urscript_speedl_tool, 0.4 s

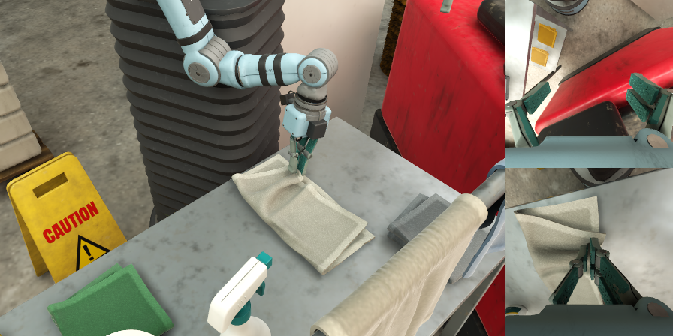R 88 678 700, -13 99 -11, 86 17 49, 3. L 451 451 1012, 0 100 0, 42 0 91, 120. Camera 714, -1 70 71, 100 1 0

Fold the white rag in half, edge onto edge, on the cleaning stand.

speedl(in_tool([0.065, -0.008, 0.002, 0.00, 0.00, -0.46]), a=5) # right
rq_move(245) # right
speedl(in_tool([0.000, 0.000, 0.000, 0.00, 0.00, 0.00]), a=5) # left
rq_move(0) # left
